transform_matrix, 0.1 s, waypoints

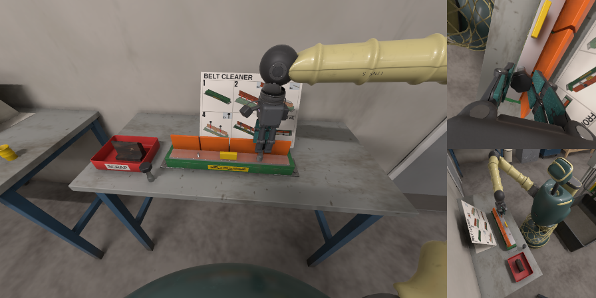R 535 -176 942, 0 1 -100, 99 -11 0, 37. Camera 134 -8 1286, 74 -8 -66, -10 -99 0
matrix: 0.110 0.994 0.001 0.535 0.994 -0.110 0.007 -0.176 0.007 0.000 -1.000 0.942; gripper: 0.037

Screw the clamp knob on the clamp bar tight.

matrix: 0.603 0.798 0.002 0.534 0.798 -0.603 -0.002 -0.178 0.000 0.003 -1.000 0.942; gripper: 0.028
